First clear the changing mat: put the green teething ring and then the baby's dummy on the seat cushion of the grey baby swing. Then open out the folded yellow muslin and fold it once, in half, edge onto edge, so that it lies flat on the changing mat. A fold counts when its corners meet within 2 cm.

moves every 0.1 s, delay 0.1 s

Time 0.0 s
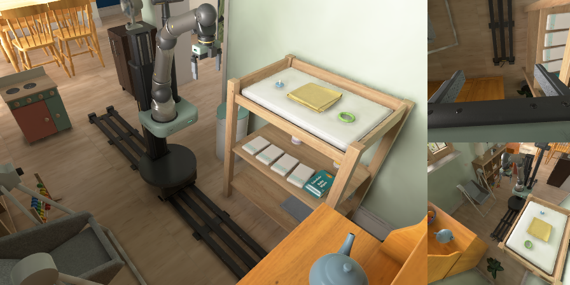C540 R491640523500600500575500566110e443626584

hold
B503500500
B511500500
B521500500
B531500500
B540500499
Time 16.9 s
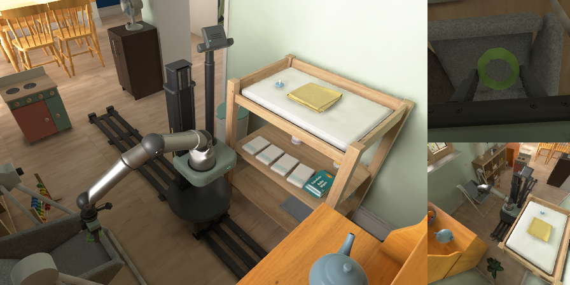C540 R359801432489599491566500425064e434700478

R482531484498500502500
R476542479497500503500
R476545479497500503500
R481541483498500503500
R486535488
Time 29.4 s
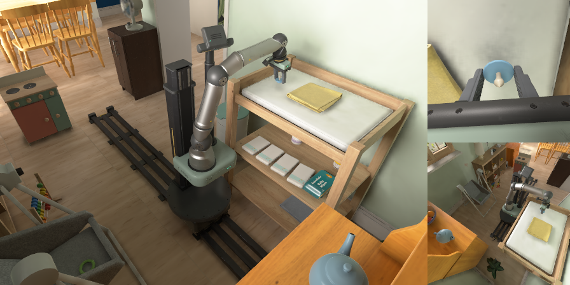C540 R588685600520597514445500583047e501655548

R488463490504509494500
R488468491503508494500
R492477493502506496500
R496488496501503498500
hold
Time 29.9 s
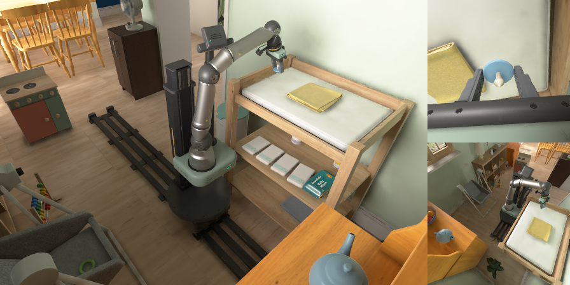C540 R582669595531594515456500590048e492653549

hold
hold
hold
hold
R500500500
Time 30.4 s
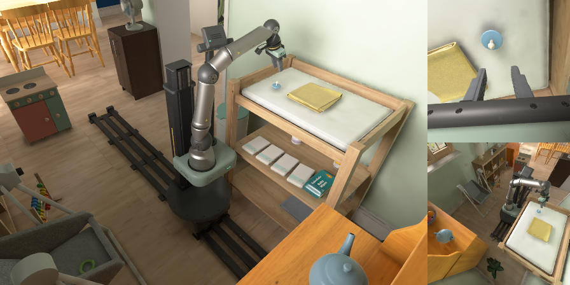C540 R582669595531594515456500590038e492653549

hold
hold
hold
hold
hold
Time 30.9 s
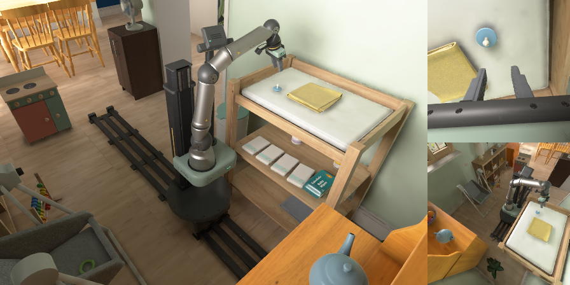C540 R582669595531594515456500590038e492653549

R501512496499499503516
R503524491497497506538
R505530488496496507500
R504531489496496507500
R502527492497498505500
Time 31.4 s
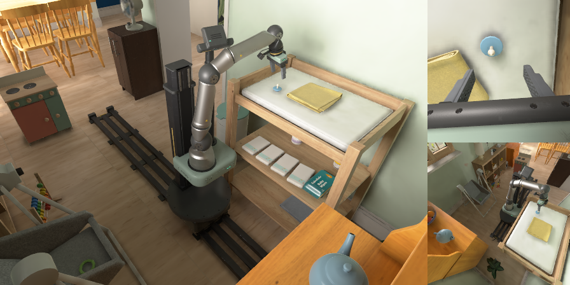C540 R584679591522597512452500588076e494654548

R502523496498499502500
R502521499
R501520500
R500518500
R501516500
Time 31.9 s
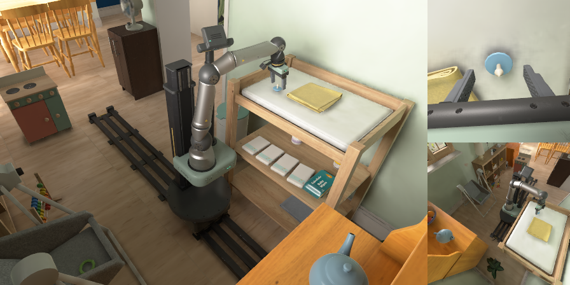C540 R585692590519598510450501587076e493653548

R501510500
hold
hold
R500500500500500501464
hold
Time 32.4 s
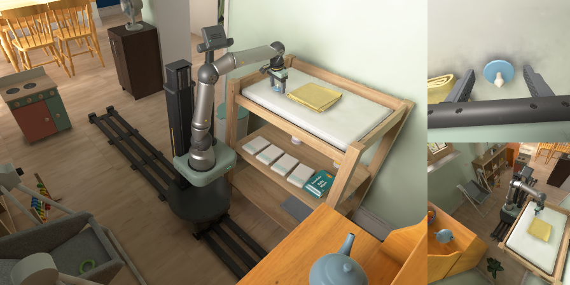C540 R585696590518598510450500587074e493653548

hold
hold
R500498500
R498488499501500499492
R496478498501500498500
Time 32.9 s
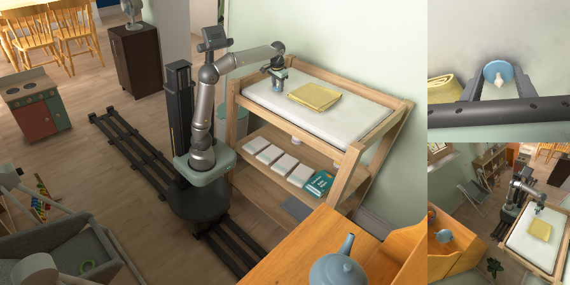C540 R584693590518598511450500587046e492653548

R494473497501500497500
R494470496502501497500
R492465494503504496500
R491462493503507494500
R492467494503506494500
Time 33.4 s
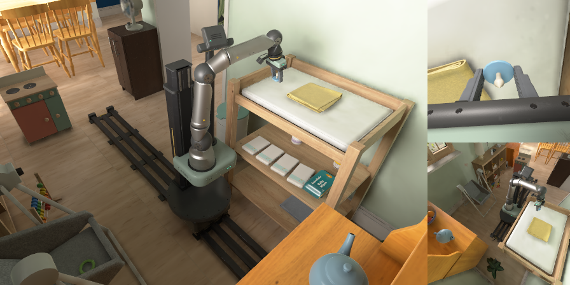C540 R580675587527595513456500590046e486653550

R494477495502505496500
R497488497501503498500
hold
hold
hold
R505500485500504500500
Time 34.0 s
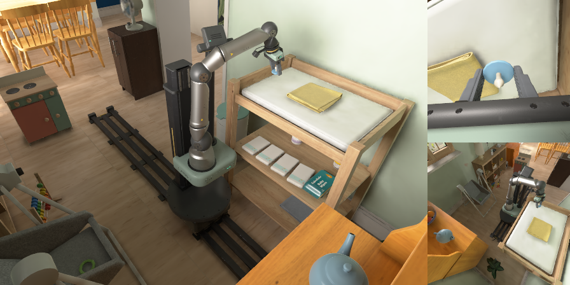C540 R579669586531594514460500592046e484653550

R510499466500509500500
R515498448500513500500
R518498434499517500500
R521498425500520500500
R521498423500520500500
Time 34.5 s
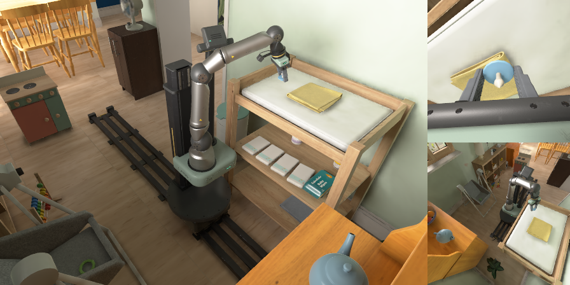C540 R586668560534594506482500598046e487653548

R519499422499521500500
R515501421499522500500
R508504420499522500500
R500508420499522500500
R490511422500521501500
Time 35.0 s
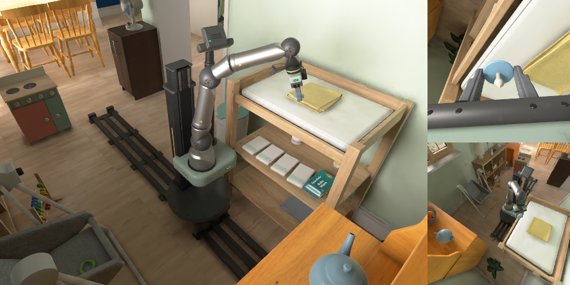C540 R593669515533594492523500597046e496654539

R481515424501521502500
R472519428501520502500
R465522432501519502500
R459524436501518502500
R454527441501518502500
